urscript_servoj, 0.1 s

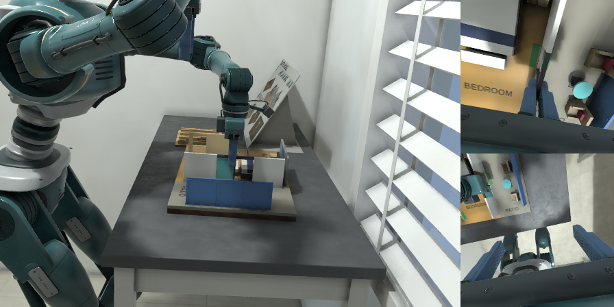R joints 110 41 -65 116 -57 115 -95, 316 -156 379, 0 0 -100, 0 -100 0, 110. L joints 83 21 -93 97 -98 85 -106, 434 36 87, 1 0 -100, -4 -100 0, 6. Torso joints 384. Base. Camera 371 -1150 487, 5 95 -31, 100 -3 7
servoj([1.9146, 0.7212, -1.1382, 2.0209, -1.0016, 2.0121, -1.6521]) # right
rq_move(0) # right
servoj([1.4512, 0.3694, -1.6278, 1.6978, -1.7018, 1.4846, -1.8441]) # left
rq_move(242) # left
set_torso([0.384])
set_base([0.000, 0.000, 0.0000])

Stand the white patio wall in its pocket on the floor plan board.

servoj([1.9148, 0.7210, -1.1381, 2.0200, -1.0013, 2.0126, -1.6523]) # right
servoj([1.4512, 0.3699, -1.6284, 1.6988, -1.7023, 1.4840, -1.8435]) # left
rq_move(210) # left
set_base([0.000, 0.000, -0.0002])
